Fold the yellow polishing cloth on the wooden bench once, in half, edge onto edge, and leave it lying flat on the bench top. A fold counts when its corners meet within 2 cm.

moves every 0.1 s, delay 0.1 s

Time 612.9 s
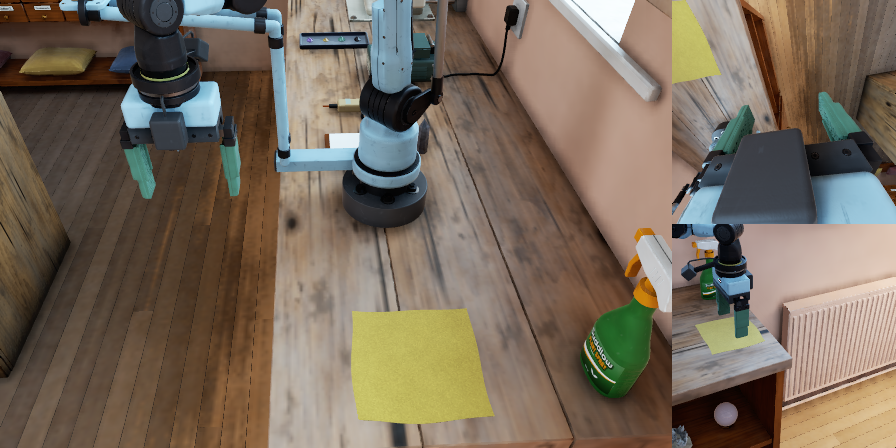C542 R459605378500600500400500494094

hold
R509503498500495500500
R522509494500488500495
R538516489500480500500
R549521485500474500491
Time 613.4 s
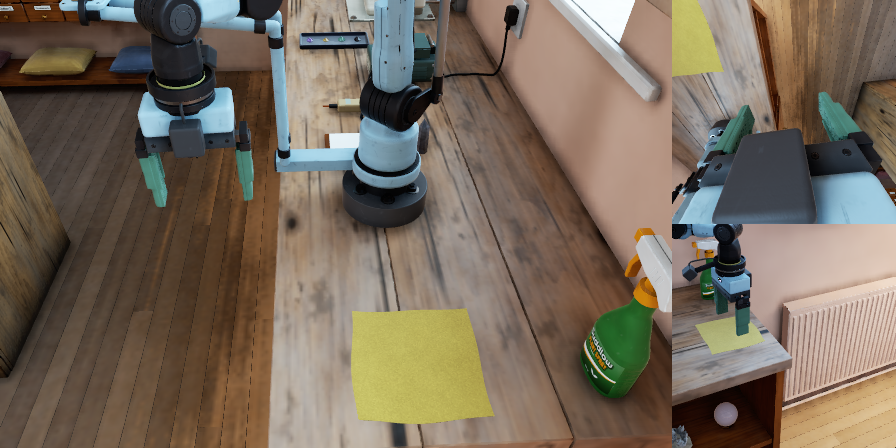C542 R465607377500600500401500483094

R555523483500471500500
R558525483500470500489
R558526483500469499500
R556527484500469499500
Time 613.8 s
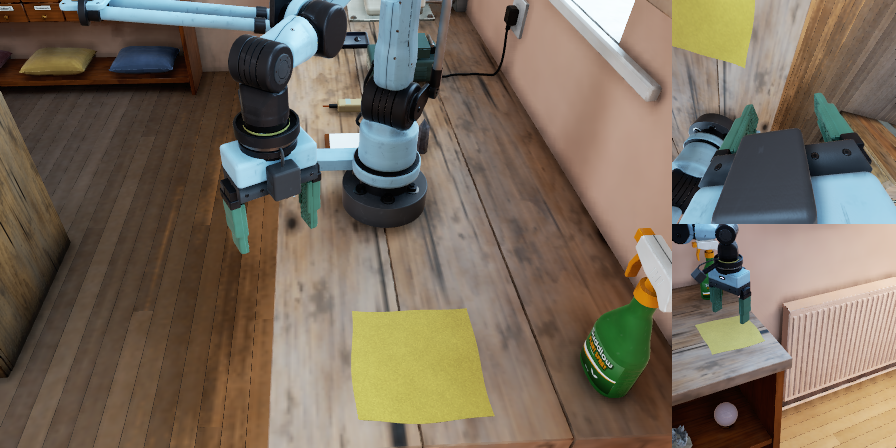C542 R488617370499600500417499445082

R555528484500469499500
R555530484500470499500
R554533484500470499500
R552535484500469500497
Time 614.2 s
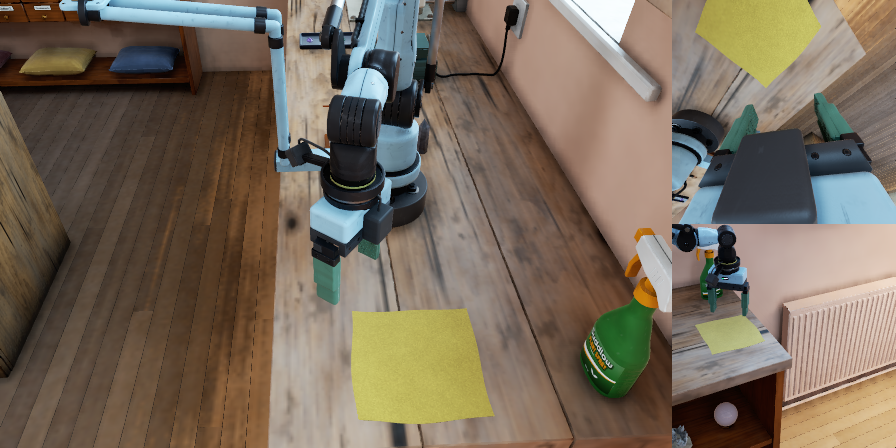C542 R510629364500600500448500414082

R548539485500469500500
R545544486500469499500
R533542490500474499500
R519535494500480499500
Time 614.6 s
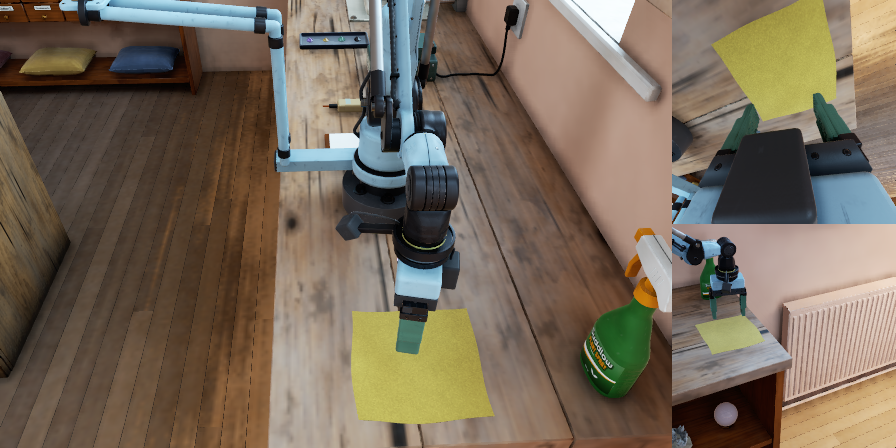C542 R530646358499600500490500401079

R508522498500488499500
R503510499
hold
hold
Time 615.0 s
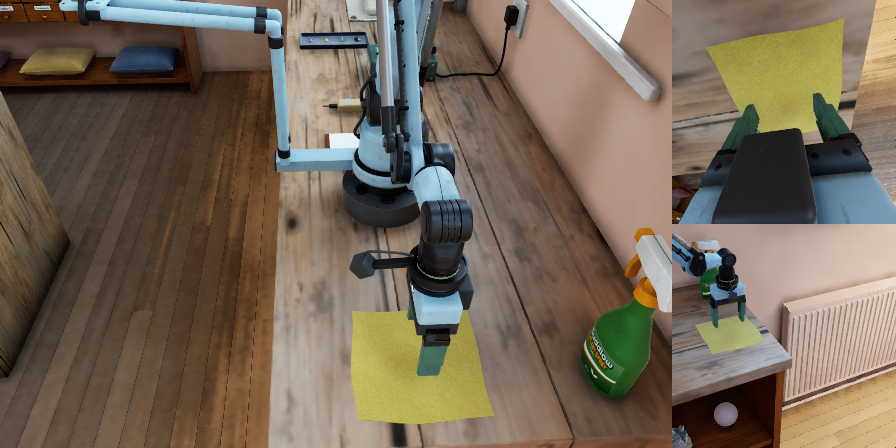C542 R533654357500600500504500400079

R499501500
R498508499
R498516498
R498518498
R498516499
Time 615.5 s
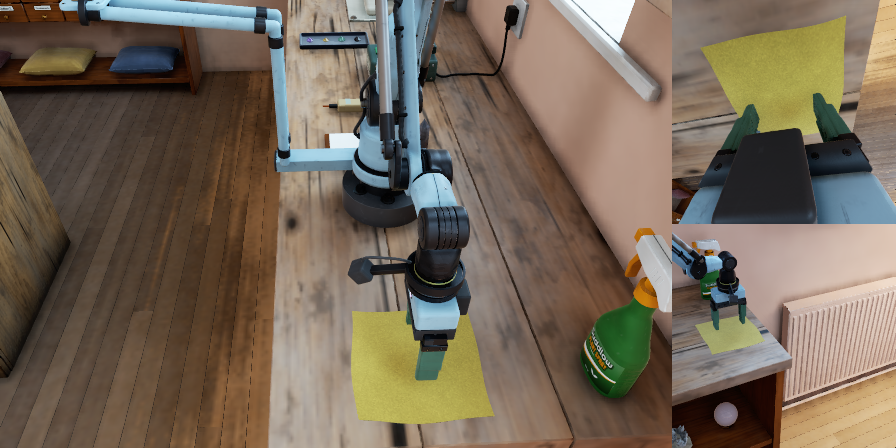C542 R533657357500600500504500400079

R499511499
R500508500
R500505500
R500503500
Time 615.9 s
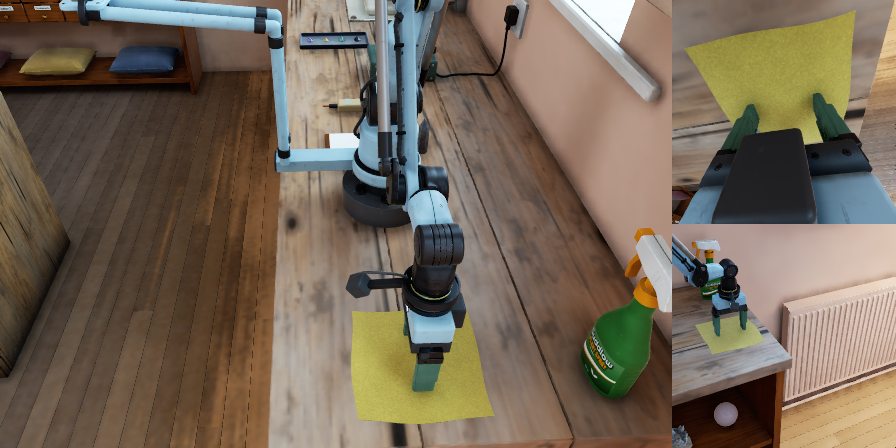C542 R532662356500600500504500400079

hold
R500501500
hold
hold
hold
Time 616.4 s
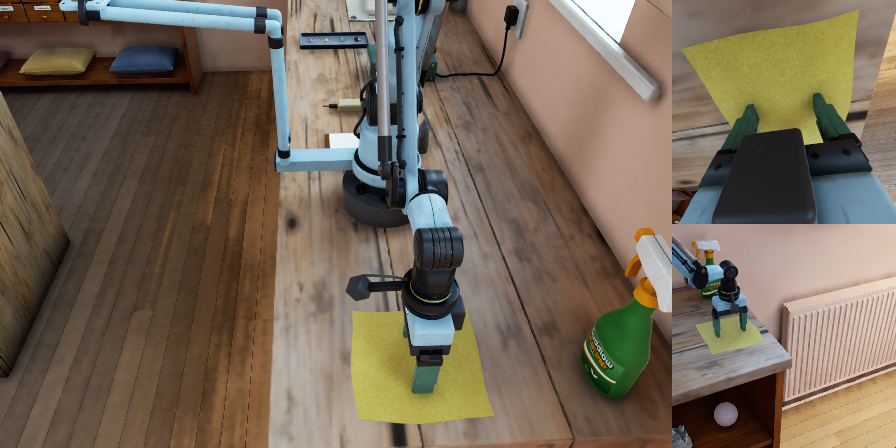C542 R532663356500600500504500400079

R500501500
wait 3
R500501500
R500502500
hold
R500502500500500500492
hold
R500502500500500500492
hold
hold
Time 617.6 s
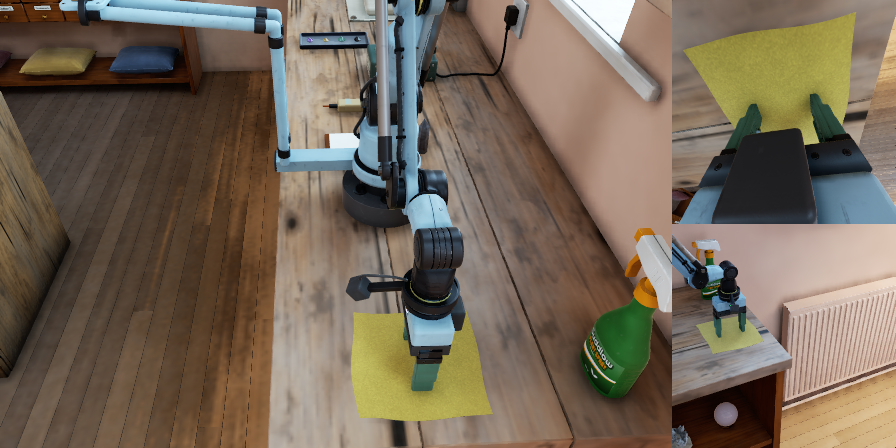C542 R532663356500600500504500400071

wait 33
R500501500
hold
R500502500
hold
hold
hold
hold
hold
hold
hold
hold
hold
R500502500500500500490
hold
hold
hold
R500502500500500500493
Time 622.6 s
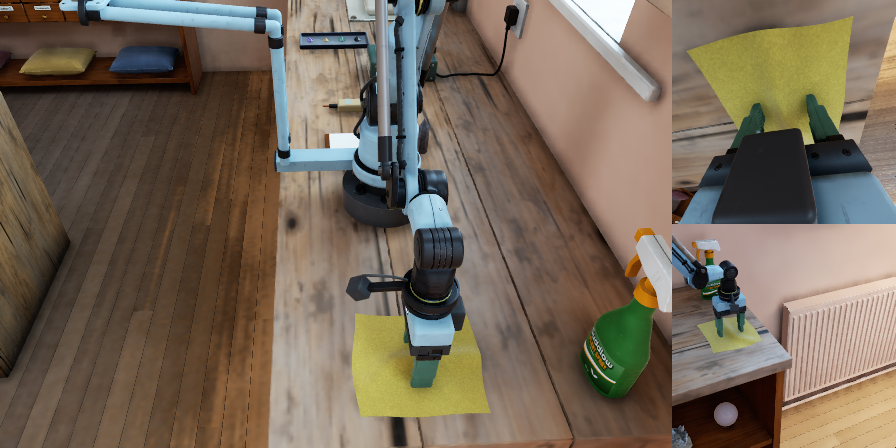C542 R532663356500600500504500400061

hold
hold
hold
R500502500500500500490
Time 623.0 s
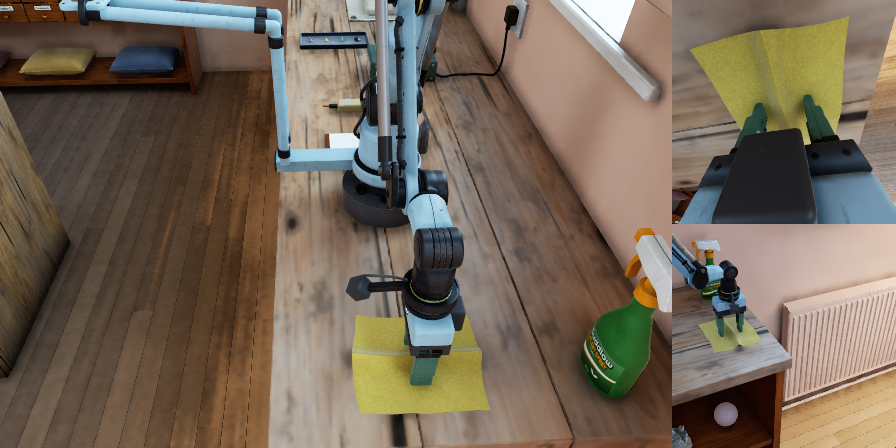C542 R532663356500600500504500400055

hold
hold
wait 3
R500499499500500500497
R500499498500500500490
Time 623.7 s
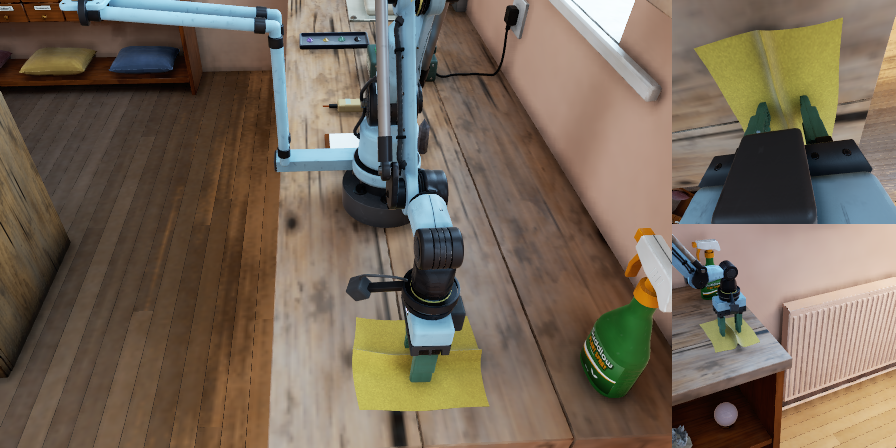C542 R532663356500600500504500400044

hold
R500500499
hold
R500500500500500500465
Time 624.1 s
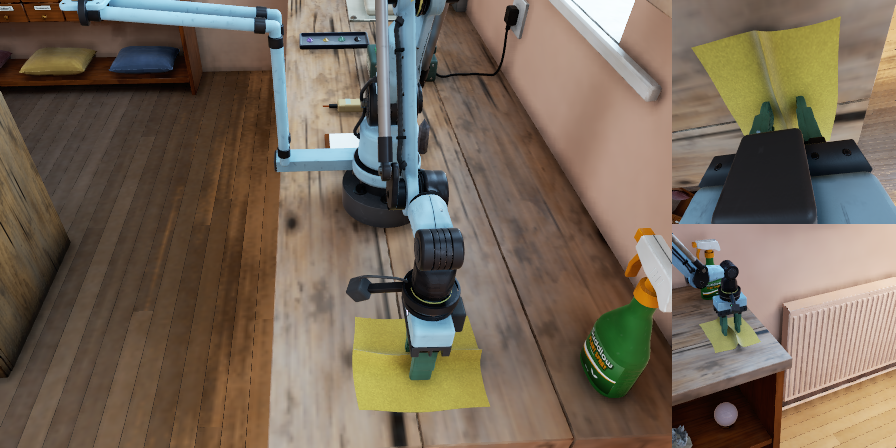C542 R532663356500600500504500400034

hold
hold
hold
hold
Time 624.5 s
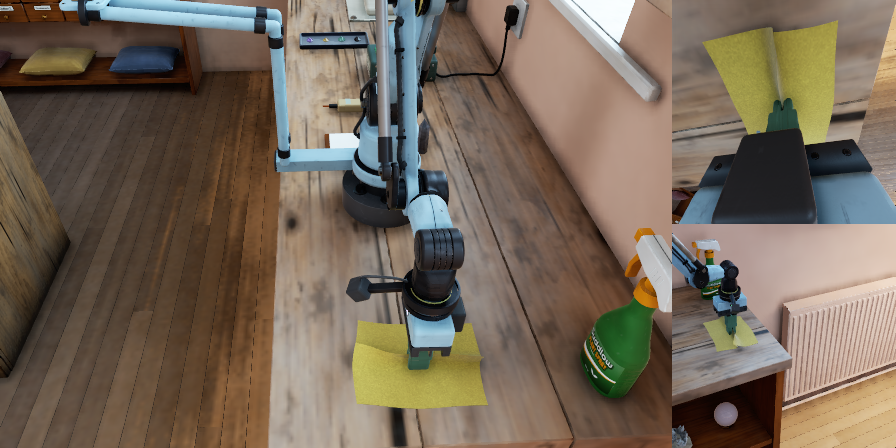C542 R532663356500600500504500400002

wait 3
R501491503500499500507
R501482506
R502475512501500501500
R502472516502500502500
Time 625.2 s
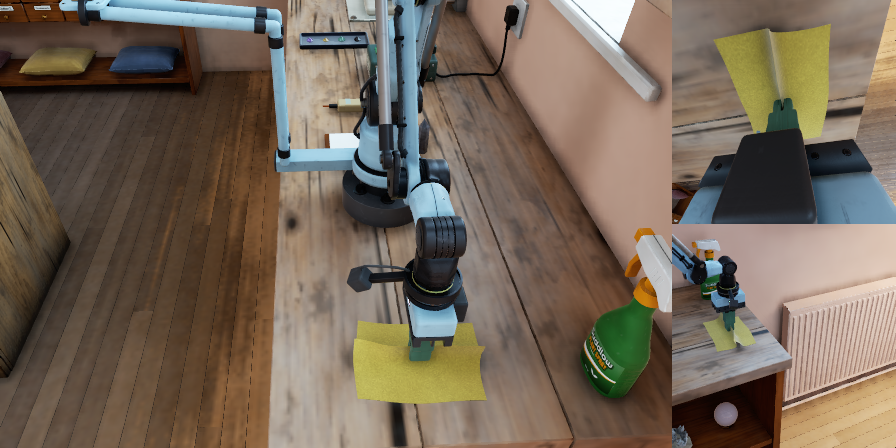C542 R532658357500600500505500400002

R503471520503500504500
R502472520504500505500
R502475518505500505500
R501479514505500505500
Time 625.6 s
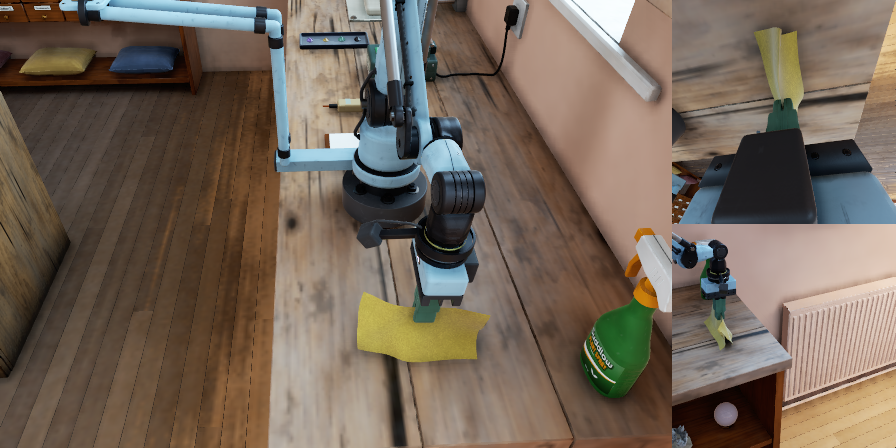C542 R533647365494600504505505400002

R500485510504500504500
R500491506503499503500
hold
hold
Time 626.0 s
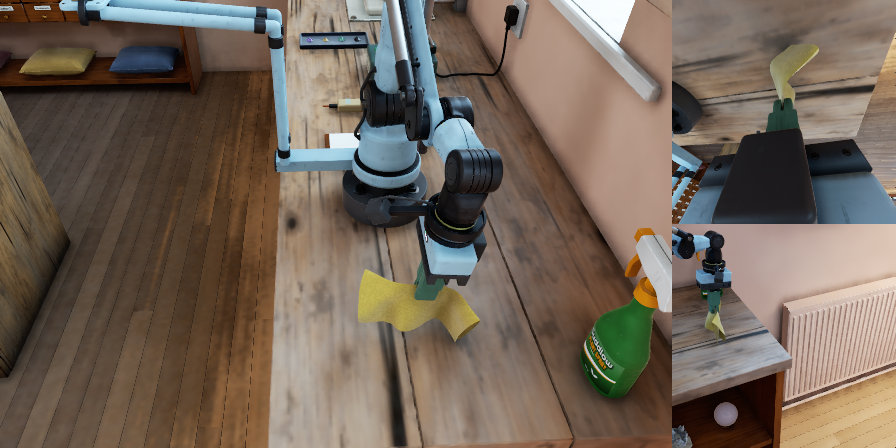C542 R534641369489599509505510401002

hold
hold
hold
R497503492501501500500
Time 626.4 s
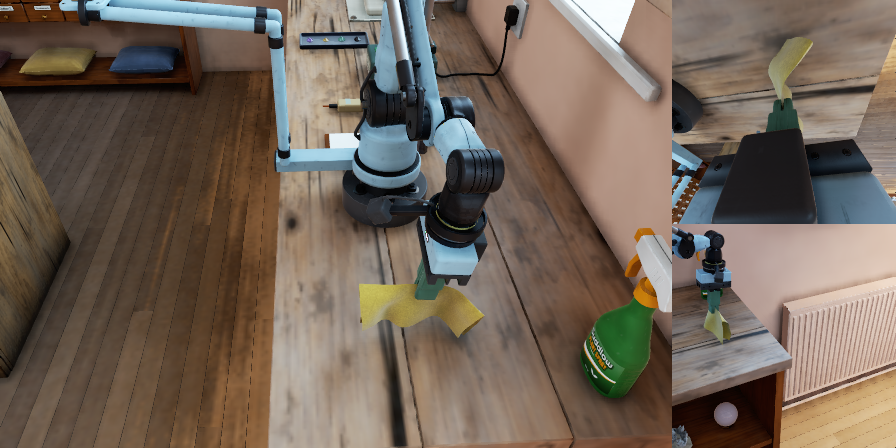C542 R534641369489599510505510401002

R493505484502501500500
R490508478503501500500
R489511476502500500500
R490515475501500498500
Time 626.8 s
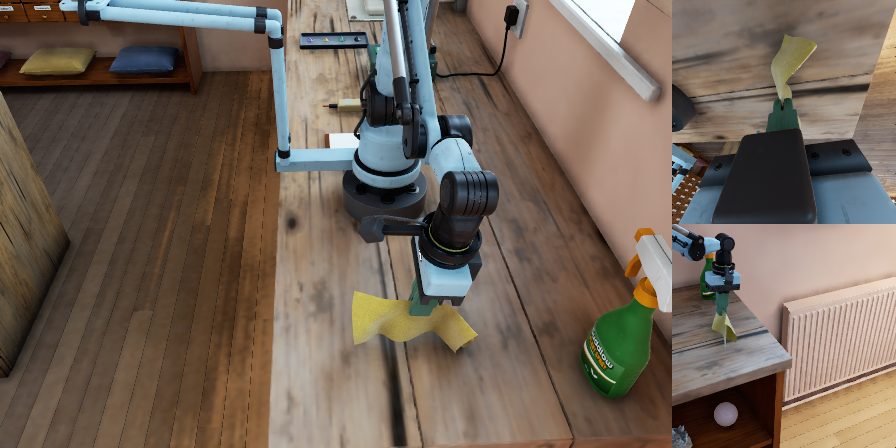C542 R531644362489599513504513401002

R493517475500500497500
R497520475498501496500
R501522475497501495500
R504523475495500495500
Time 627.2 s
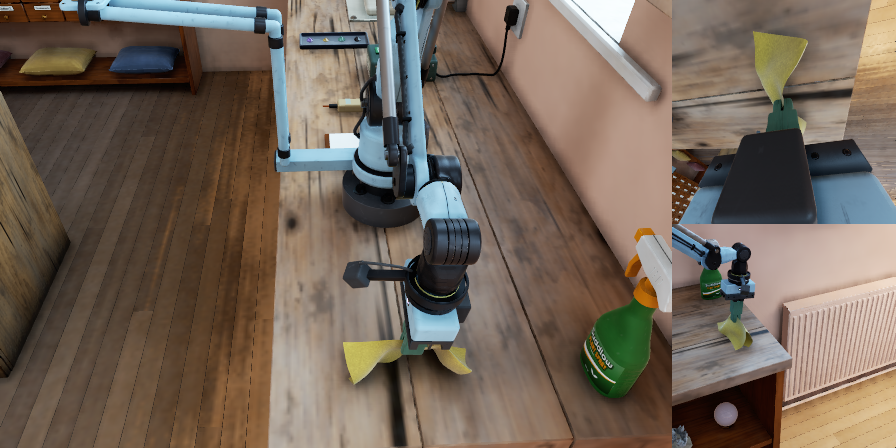C542 R528651352494599512504512401002

R505522476494500496500
R504519479494500497500
R503516482494500498500
R502512486495500499500
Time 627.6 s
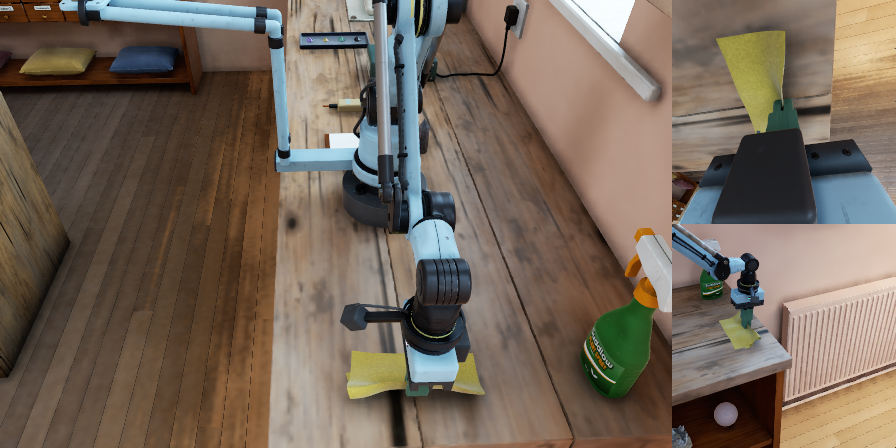C542 R530660342499600505504505400002

R501508489496500499500
hold
R500501498499500500500
hold
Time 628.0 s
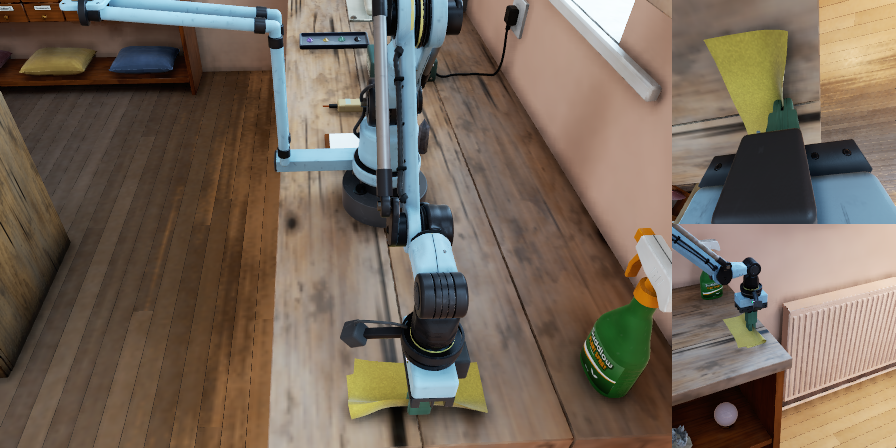C542 R531663339500600500504500400002

hold
R500498500500500500530
R500496499
R500496495
R500497492
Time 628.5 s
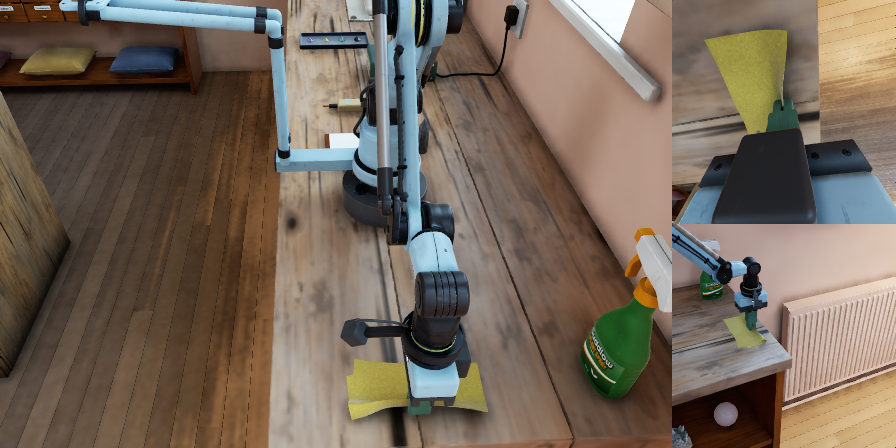C542 R531662339500600500504500400002

R500499489
R500501488
R501502486
R501502487
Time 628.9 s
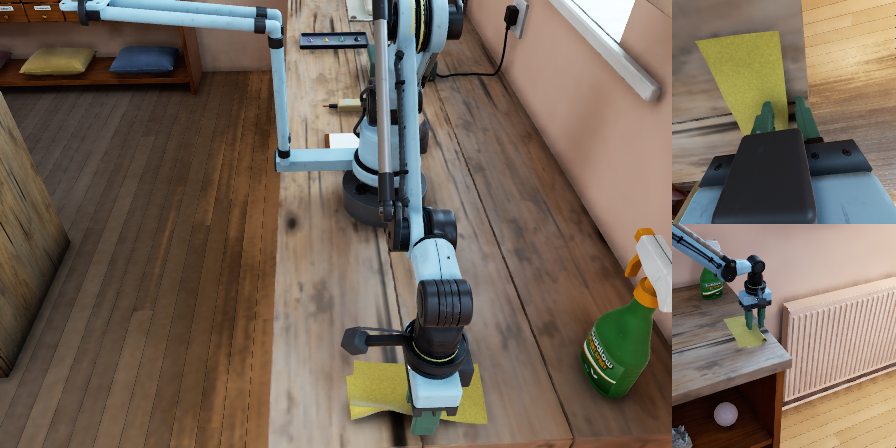C542 R531661334500600500504500400032

R501499488
R499494490
R494487495
R487482501499500500468
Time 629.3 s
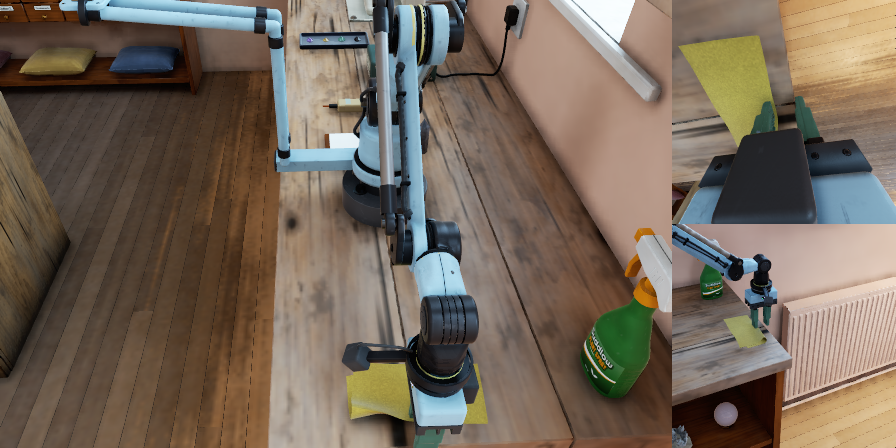C542 R531661330500600500504500400032

R476482509
R467486515
R464493519
R466499519
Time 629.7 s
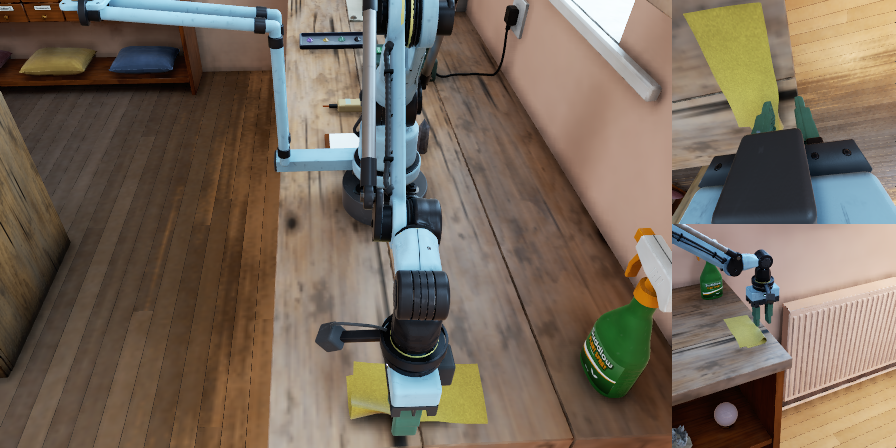C542 R522654332500600499504499400024

R474503515
R483505509
R492504504
hold
